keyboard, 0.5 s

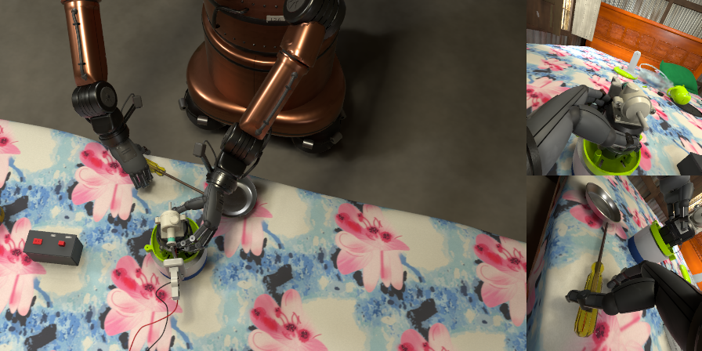R -270 1259 640, 0 100 0, 59 0 -81, 43, tips 54 1 97, 17 57 105, 3 56 105, -10 54 102. L -163 1136 454, -87 35 -35, -37 1 93, 56, tips 13 -4 106, 18 -71 105, 3 -72 105, -10 -76 102. Camera 1273, 1 89 45, 100 -1 0

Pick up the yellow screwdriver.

R> r9 z2 thumb -2 0 0 L> x15
